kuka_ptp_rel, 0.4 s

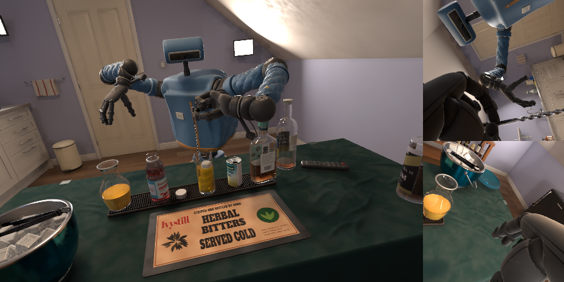R joints 125 15 -88 98 -104 90 -98, 563 1 1018, 0 0 -100, 100 0 0, 96, tips 17 -13 122, 29 106 123, 6 107 125, -18 107 121. L joints -28 116 17 73 30 93 6, 549 394 1061, 64 -74 -19, 67 66 -34, 0, tips 17 -37 107, 24 -51 109, 6 -45 63, -14 -43 56. Torso joints 217. Camera 1030 834 1218, -74 -57 -37, -58 81 -9

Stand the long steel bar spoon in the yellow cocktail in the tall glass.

L: PTP_REL {A1 -3.62, A2 0.00, A3 0.61, A4 0.87, A5 0.14, A6 -0.74, A7 -3.51}
L: GRIP(0.2)
